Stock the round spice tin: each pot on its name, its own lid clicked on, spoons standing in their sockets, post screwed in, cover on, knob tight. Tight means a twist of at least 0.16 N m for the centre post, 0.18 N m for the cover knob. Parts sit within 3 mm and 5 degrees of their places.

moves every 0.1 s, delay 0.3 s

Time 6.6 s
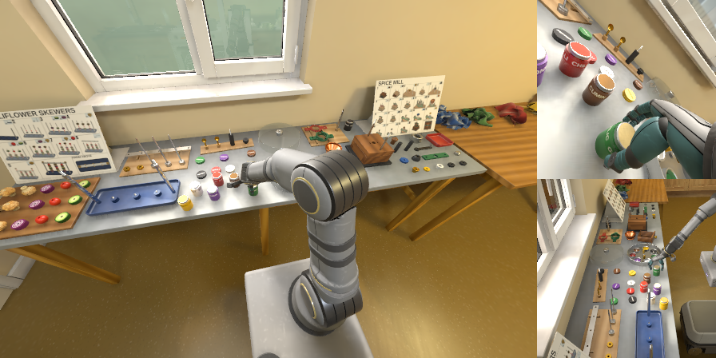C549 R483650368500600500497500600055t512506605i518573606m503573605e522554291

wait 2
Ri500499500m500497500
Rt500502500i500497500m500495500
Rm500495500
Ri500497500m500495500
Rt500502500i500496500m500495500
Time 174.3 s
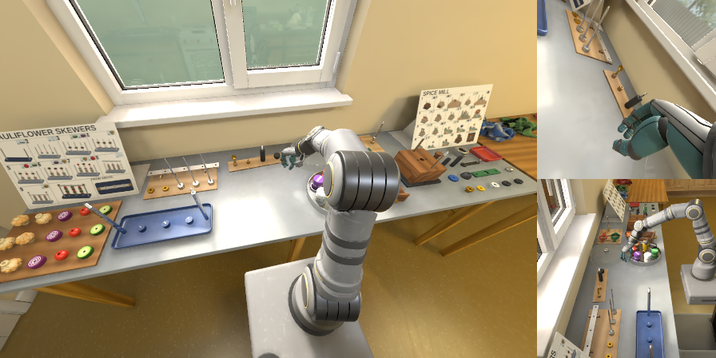C548 R513631388501600500442501581012t512527604i518552606m504552605e530551297

R418496536501518500500
R419497536501513500500
R425498533501509500500
R433501529501506500500
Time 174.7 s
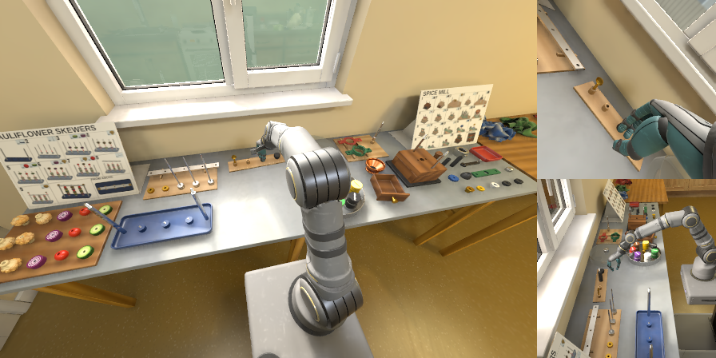C549 R485629399500600499468501595012t512527604i518552606m504552605e513557303

R450506521
R467510513
R484510507
R494508504501500500500
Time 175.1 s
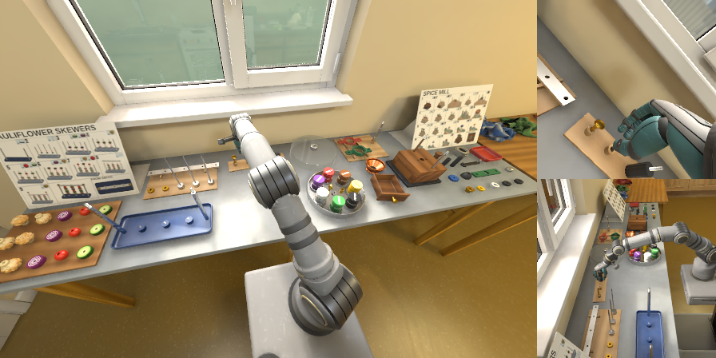C549 R461629409500600499477501597012t512527604i518552606m504552605e499572312

R499506502
hold
hold
R501500500
